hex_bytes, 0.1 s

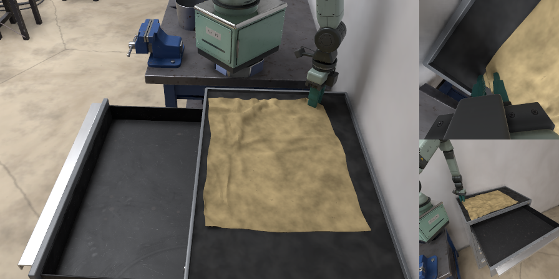R 328 729 955, 0 100 0, -62 0 -79, 20. Camera 850, 0 68 73, 100 0 0

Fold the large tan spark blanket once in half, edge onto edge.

8007F67FE800800800CA2
